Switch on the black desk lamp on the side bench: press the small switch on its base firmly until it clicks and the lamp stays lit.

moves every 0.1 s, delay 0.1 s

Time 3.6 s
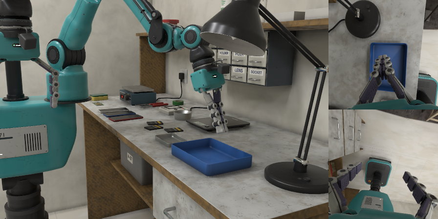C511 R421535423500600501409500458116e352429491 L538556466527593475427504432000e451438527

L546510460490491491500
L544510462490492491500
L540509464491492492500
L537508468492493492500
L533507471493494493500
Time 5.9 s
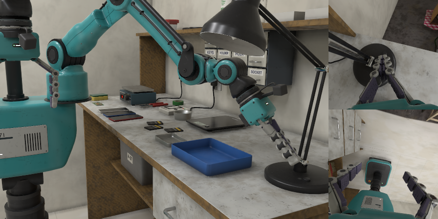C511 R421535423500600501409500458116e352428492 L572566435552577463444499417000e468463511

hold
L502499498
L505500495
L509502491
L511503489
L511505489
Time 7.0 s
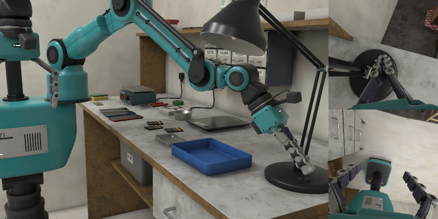C511 R421535423500600501409500458116e352428492 L579569430552577463444499417000e471471508

hold
hold
L499499500
L499501500
L498502500
L498502500
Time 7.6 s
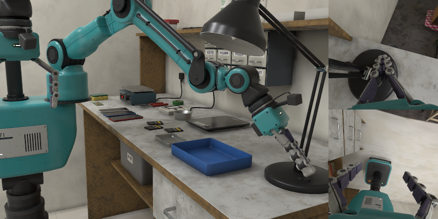C511 R421535423500600501409500458116e352428492 L579571429552577463444499417000e472472507

L498502501
L499501501
L499501501
L499500500
L499501500
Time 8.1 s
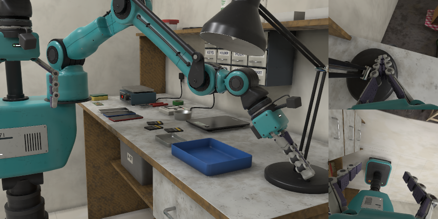C511 R421535423500600501409500458116e352428492 L578572429553577463444499417000e472473507

hold
L499501500
hold
L499502501
hold
L499503501
L499504501
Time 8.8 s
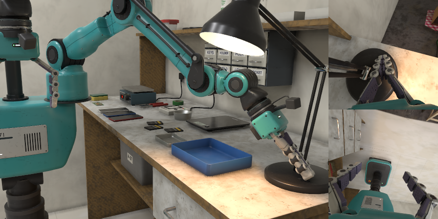C511 R420535423500600501409500458116e352429491 L578572429553576463444499417000e472473507

hold
L499498500
hold
hold
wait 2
L499499501
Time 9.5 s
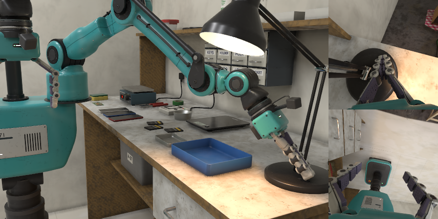C511 R421535423500600501409500458116e352429492 L578572429553577463444499417000e472473507

L499498501
L499495501
L498492502
L495487504
L489485508
L481483515
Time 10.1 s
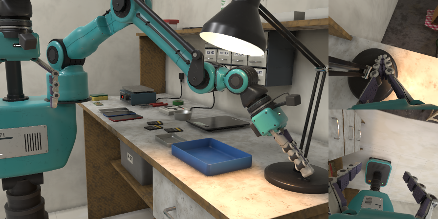C511 R421535423500600501409500458116e352428492 L578570430552577463444499417000e471472507

L474483523501501501500
L467484529503503503500
L461486533505505505500
L457487536508507506500
L453487538509508508540
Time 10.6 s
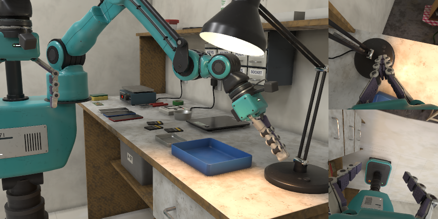C511 R421535423500600501409500458116e352429492 L564564443548581465440500420000e464455515

L451486540510508508540
L450485541510509509540
L451484540510509509540
L453484539509509509540
L455484537509508508540
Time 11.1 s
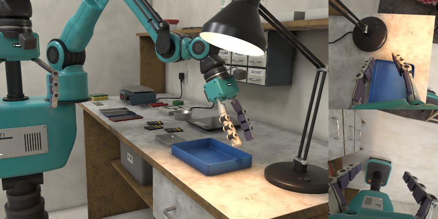C511 R421535423500600501409500458116e352429491 L543558460533590472430503429075e454441524

L458485535508507508540
L461485532508507507521
L466487528507506506500
L472488523506505505500
L478491518504504504500
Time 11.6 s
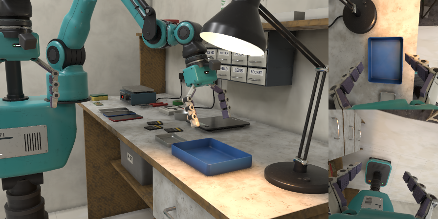C511 R421535423500600501409500458116e352429491 L528552474523595479423504436116e444432532

L484493513503502503500
L489495509502501502500
hold
L496497502
hold
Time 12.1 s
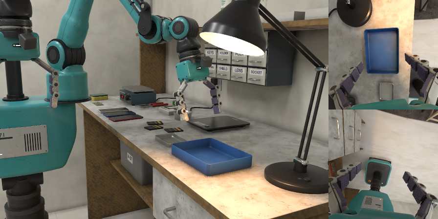C511 R421535423500600501409500458116e352429491 L524551478519596481422504438116e441430534

hold
L499498500
hold
hold
hold
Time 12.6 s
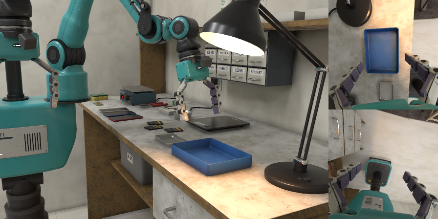C511 R421535423500600501409500458116e352429491 L524551477519596481422504438116e441430534

hold
hold
hold
hold
hold
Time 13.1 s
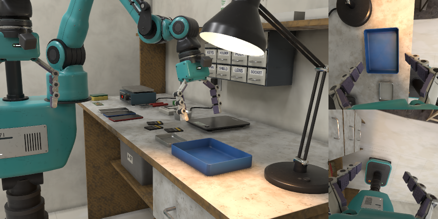C511 R421535423500600501409500458116e352429491 L524551477519596481422504438116e441430534

done
